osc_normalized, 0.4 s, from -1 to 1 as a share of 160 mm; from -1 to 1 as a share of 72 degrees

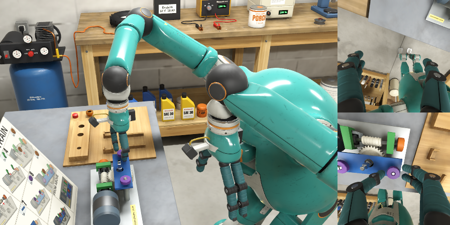R 487 -112 93, 0 0 -100, -8 -100 0, 36, tips 0 -28 145, 12 26 146, -12 25 146. L 394 266 228, 0 0 -100, 0 -100 0, 126, tips 0 75 145, 12 -74 147, -12 -74 147. Base. Camera 716 741 742, -35 -79 -51, -91 41 -1

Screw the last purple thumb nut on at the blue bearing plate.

[-0.002, 0.001, 0.000, 0.003, 0.000, 0.627, 0.42, 0.000, 0.000, 0.000, 0.000, 0.000, 0.000, 0.000, 0.000, 0.000, 0.000, 0.000, 0.000, 0.000, 0.000, 0.000, -1.00, 0.000, 0.000, 0.000, 0.000, 0.000, 0.000, 0.000, 0.000, 0.000, 0.000, 0.000, 0.000]
